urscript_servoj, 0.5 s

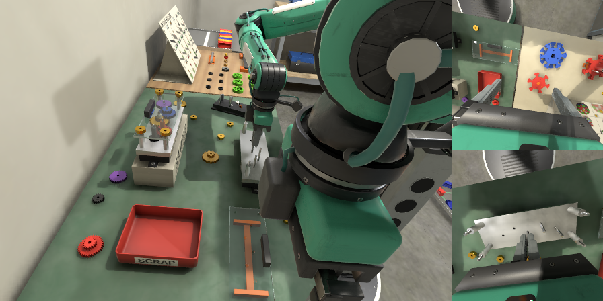R joints 68 20 -96 116 65 -87 97, 393 4 87, 0 0 -100, -1 100 0, 5. L joints 7 98 -3 114 99 -90 23, 435 522 320, 0 0 -100, 0 100 0, 110. Torso joints 709. Base. Camera 519 657 552, -5 -79 -62, -99 -2 10
servoj([1.1845, 0.3421, -1.6802, 2.0266, 1.1322, -1.5242, 1.7016]) # right
rq_move(244) # right
servoj([0.1164, 1.7190, -0.0567, 1.9838, 1.7298, -1.5665, 0.3999]) # left
rq_move(0) # left
set_torso([0.709])
set_base([0.000, 0.000, 0.0000])

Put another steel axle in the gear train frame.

servoj([1.1689, 0.3395, -1.6922, 2.0119, 1.1127, -1.5109, 1.6961]) # right
rq_move(255) # right
servoj([0.1142, 1.7186, -0.0551, 1.9833, 1.7295, -1.5662, 0.3997]) # left
set_base([0.000, 0.000, 0.0003])
